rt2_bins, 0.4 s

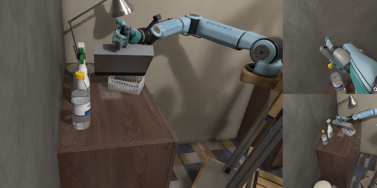R 695 445 290, -40 87 -28, 75 49 44, 0, tips 64 96 78, 21 45 80, 5 41 75, -11 38 69, -29 45 52. Camera 223 1135 532, 42 -78 -47, -86 -51 9

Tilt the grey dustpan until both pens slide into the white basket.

0 128 128 128 129 129 128 255 128 128 128 128 128 128 128 128 127 128 128 128 128 128 128
